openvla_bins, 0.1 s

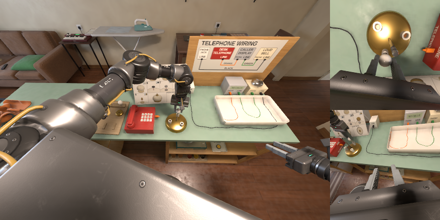R 474 157 482, -24 -20 95, 95 -24 19, 35. L 94 2 767, 0 61 80, -98 -17 13, 33. Base. Head 22 53. Camera 708, 0 -61 -80

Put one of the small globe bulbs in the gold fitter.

128 128 128 128 128 128 80 128 128 128 128 155 163 71 128 128 128 128 128
